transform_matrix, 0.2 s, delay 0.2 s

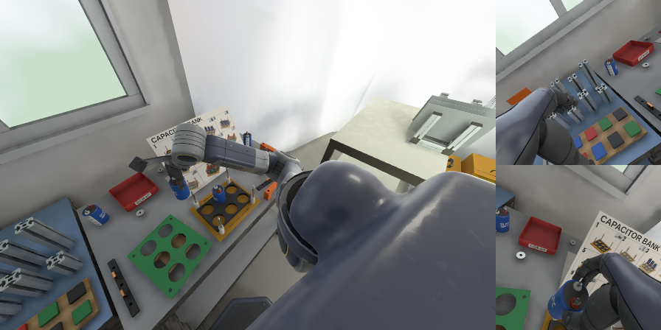R 493 -164 224, 4 14 -99, 98 -19 1, 42, tips 16 17 124, 24 75 125, 6 74 125, -10 42 56, -22 42 51. L 403 321 243, 13 -16 -98, -98 10 -15, 96, tips 15 12 123, 21 -106 124, 4 -106 125, -13 -107 122, -28 -104 102. Base. Head -48 45. Camera 88 -60 643, 48 -53 -70, -74 -67 0
right matrix: 0.187 0.982 0.037 0.493 0.972 -0.190 0.140 -0.164 0.144 0.010 -0.990 0.224; gripper: 0.042; thumb: 0.016 0.017 0.124; index: 0.024 0.075 0.125; middle: 0.006 0.074 0.125; ring: -0.010 0.042 0.056; little: -0.022 0.042 0.051
left matrix: -0.122 -0.984 0.132 0.403 -0.982 0.100 -0.162 0.321 0.146 -0.150 -0.978 0.243; gripper: 0.096; thumb: 0.015 0.012 0.123; index: 0.021 -0.106 0.124; middle: 0.004 -0.106 0.125; ring: -0.013 -0.107 0.122; little: -0.028 -0.104 0.102
base: 0.000 0.000 0.000
head: -0.834 0.781

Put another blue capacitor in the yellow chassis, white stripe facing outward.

right matrix: 0.174 0.984 0.022 0.456 0.974 -0.176 0.140 -0.215 0.142 -0.003 -0.990 0.191; gripper: 0.028; thumb: 0.018 0.038 0.120; index: 0.023 0.065 0.123; middle: 0.006 0.064 0.122; ring: -0.011 0.043 0.056
left matrix: -0.122 -0.984 0.133 0.403 -0.982 0.100 -0.162 0.321 0.146 -0.150 -0.978 0.243
